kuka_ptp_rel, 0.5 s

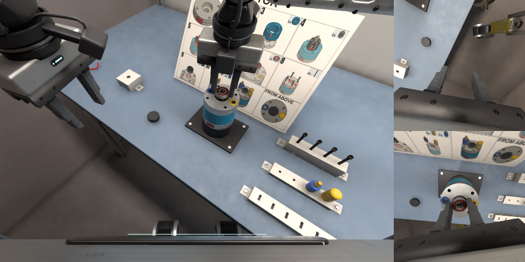R joints 96 26 -92 103 -85 90 93, 408 -60 153, 0 0 -100, -28 -96 0, 31. L joints 107 59 -92 132 -75 93 -38, 313 199 195, 0 0 -100, -93 36 0, 50. Torso joints 380. Base. Head 0 57. Camera 110 0 440, 54 0 -84, 0 -100 0

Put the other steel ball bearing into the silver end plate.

R: PTP_REL {A1 -0.26, A2 0.17, A3 -0.18, A4 0.44, A5 -0.29, A6 -0.25, A7 0.25}
R: GRIP(0.3)
